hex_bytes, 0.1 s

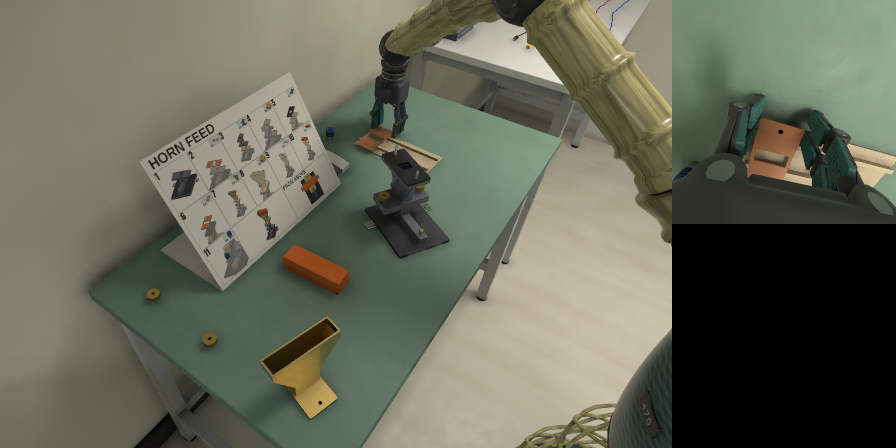R 159 754 1169, -1 100 -1, 80 0 -60, 57. Base. Camera 781, 1 70 71, 100 -1 0

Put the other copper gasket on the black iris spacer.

7EE8597547F97F97A9956800800800
